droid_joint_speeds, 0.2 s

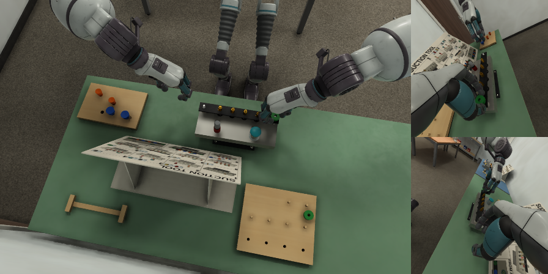R joints 140 66 -94 119 117 -62 -31, 610 -183 956, 0 0 -100, 17 99 0, 40, tips 22 28 153, 34 89 154, 9 88 155. L joints -24 118 63 122 111 -47 -16, 624 156 923, 0 0 -100, -37 93 0, 20, tips 21 -37 153, 33 -77 154, 8 -78 155. Torso joints 277. Base. Camera 1052 36 1772, -35 -10 -93, -19 98 -3

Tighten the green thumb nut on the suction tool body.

[-0.01, 0.00, 0.00, 0.00, 0.00, 0.00, 0.00, 0.66, 0.000, 0.000, 0.000, 0.000, 0.000, 0.000, 0.000, 0.000, 0.000, -0.27, 0.09, 0.25, -0.28, 0.66, -0.37, -1.27, 0.96, 0.000, 0.000, 0.000, 0.000, 0.000, 0.000, 0.000, 0.000, 0.000, 0.003, 0.000, 0.000, 0.00]
